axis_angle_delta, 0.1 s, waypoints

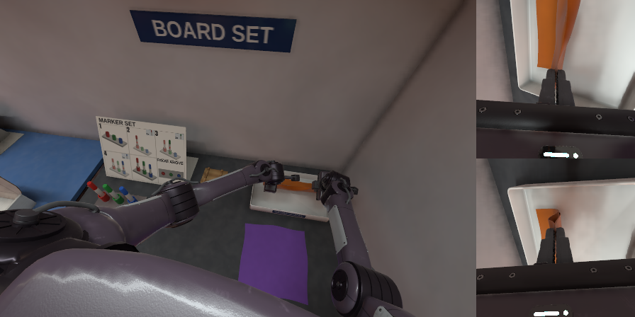R 659 -131 879, 40 8 -91, -90 -18 -40, 2. L 620 73 879, 40 8 -91, -90 -18 -41, 2. Base. Camera 127 28 1650, 57 23 -79, 37 -93 0

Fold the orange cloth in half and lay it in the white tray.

right position: -1.3 -0.2 -1.1; rotation: -0.21 0.98 -0.04 3.3; gripper: 0.0
left position: -1.4 -0.2 -1.2; rotation: -0.30 0.95 0.02 3.8; gripper: 0.0
base: 0.0 0.0 0.0
